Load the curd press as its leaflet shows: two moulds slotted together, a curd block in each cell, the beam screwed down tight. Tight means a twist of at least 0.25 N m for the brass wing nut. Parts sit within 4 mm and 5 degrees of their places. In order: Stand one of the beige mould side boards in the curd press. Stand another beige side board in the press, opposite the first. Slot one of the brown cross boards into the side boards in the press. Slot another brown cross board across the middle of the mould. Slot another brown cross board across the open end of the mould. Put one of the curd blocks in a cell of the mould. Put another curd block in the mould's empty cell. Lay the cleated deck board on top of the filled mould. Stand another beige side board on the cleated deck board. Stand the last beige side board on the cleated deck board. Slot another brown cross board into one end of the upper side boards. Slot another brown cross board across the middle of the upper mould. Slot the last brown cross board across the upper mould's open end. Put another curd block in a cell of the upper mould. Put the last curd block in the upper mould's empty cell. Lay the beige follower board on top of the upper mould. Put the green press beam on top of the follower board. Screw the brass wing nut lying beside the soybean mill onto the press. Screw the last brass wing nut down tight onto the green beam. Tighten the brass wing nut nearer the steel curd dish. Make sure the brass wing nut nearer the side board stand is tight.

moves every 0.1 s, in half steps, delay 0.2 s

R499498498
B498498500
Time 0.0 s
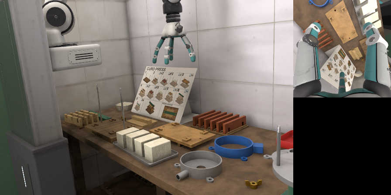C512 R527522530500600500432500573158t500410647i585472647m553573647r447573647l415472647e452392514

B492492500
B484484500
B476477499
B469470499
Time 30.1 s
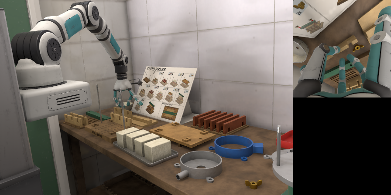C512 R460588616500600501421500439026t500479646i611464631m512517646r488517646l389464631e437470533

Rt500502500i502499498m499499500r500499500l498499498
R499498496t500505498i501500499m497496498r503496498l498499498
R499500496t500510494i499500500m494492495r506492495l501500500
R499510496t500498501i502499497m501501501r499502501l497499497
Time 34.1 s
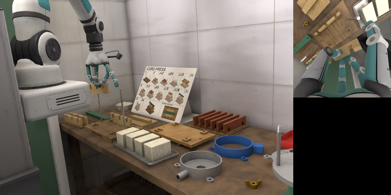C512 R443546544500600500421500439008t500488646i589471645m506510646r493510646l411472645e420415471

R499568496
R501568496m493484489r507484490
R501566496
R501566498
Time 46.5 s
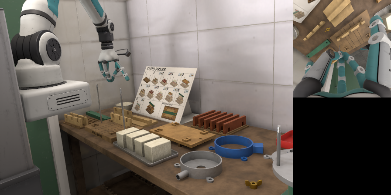C512 R450542574500600500421500439000t500496644i598468641m506504647r494505647l403468642e427424495

R476480402i496501502
R480508411498502501500i499500500l501500500
R484540431i499500500l503501502
R489562451i499501500l504501502
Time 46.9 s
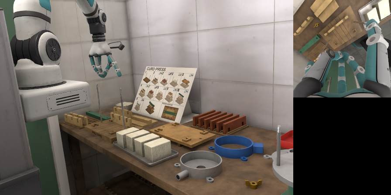C512 R445535555500600500421500439000t500496644i592470644m506504647r494505647l405469642e421415474

R494574471500500500500i498501501
R496574484
R499572489l502501501
R500570494
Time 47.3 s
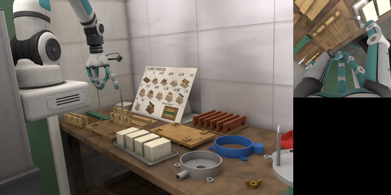C512 R443547544500600500420500439000t500496644i590471645m506504647r494505647l408470644e421415473

R501568496
R501566498
R501566498l501500500
R499568498
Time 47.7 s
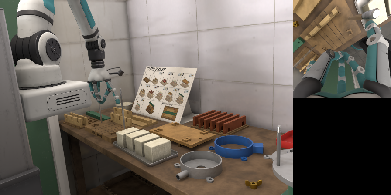C512 R442565543500600499420499439000t500496644i589471645m506504647r494505647l410471645e424419484

R499568498l501500500
R501564498
R501550496
R499532496
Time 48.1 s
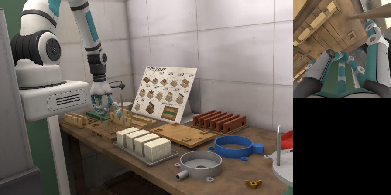C512 R442580543500600499420499439000t500496644i589471645m506504647r494505647l411471645e428426497

R499514496
hold
hold
R501498498
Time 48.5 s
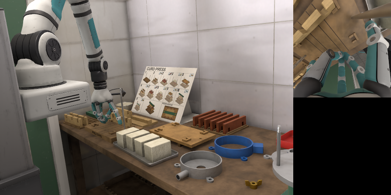C512 R442586543500600499420499439000t500496644i589471645m506504647r494505647l411471645e430430504

R501496498r513485487
R501482498t500509493i506498497m490491491r509491491l493498497
R499462498t500497500i513496492m498502497r501501497l484495491
R499436498t500488502i516495490m504509499r496508499l486496492
R501414498t500488503i518494487m504509500r496509500l487496491
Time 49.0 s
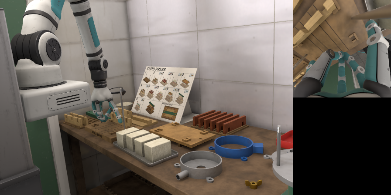C512 R443584543500600500420500439000t500495644i592470644m506504647r494505647l408470644e430429502

R502402501l490497492
R501400502t500496501m502504501l491497492
R503398511
R505400524
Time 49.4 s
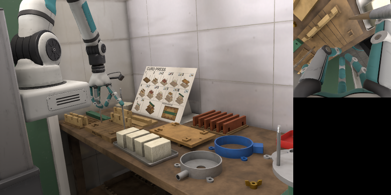C512 R443565543500600500420500439017t500483646i611464631m510513646r490513646l391465633e426421488

R512414545i501500499
R517434565
R523474586
R526510599500498500500
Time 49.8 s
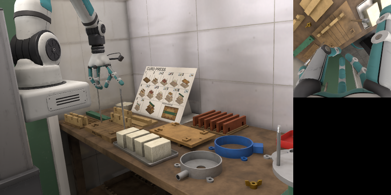C512 R444547549500600500420500439019t500482646i612464630m510514646r490514646l387463629e422416476

R527542601
R526560597
R525572593502500499500
R524578590
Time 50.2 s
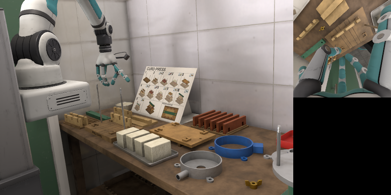C512 R449547570500600499421499439019t500482646i613464629m510514646r490514646l387463629e426423492

R522580590
R524580590
R524580590
R522580590504498499500
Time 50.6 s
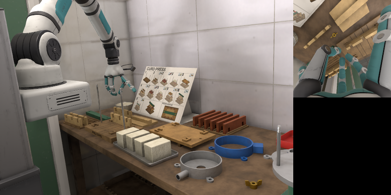C512 R454564590500600499421499439019t500482646i613464629m510514646r490514646l387463629e432439513

R520572581
R518562568
R511548541
R505534518
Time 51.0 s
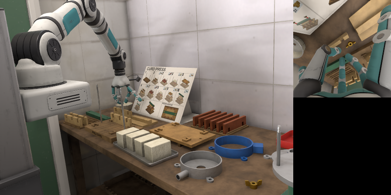C512 R460583612500600499422500438019t500482646i613464629m510514646r490514646l387463629e436460529

R501516504
R501504498502500499500
hold
hold
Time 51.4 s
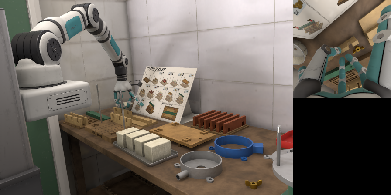C512 R461589616500600500422500438019t500482646i613464629m510514646r490514646l387463629e437471533

R499510498500500500500
R499522498499500502500
R499526498
R501522498
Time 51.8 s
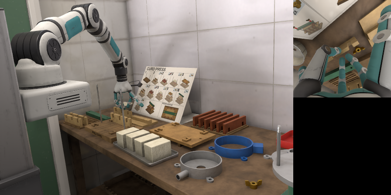C512 R460591616501600500422501438019t500482646i613464629m510514646r490514646l387463629e437471533

hold
R499502496
hold
hold
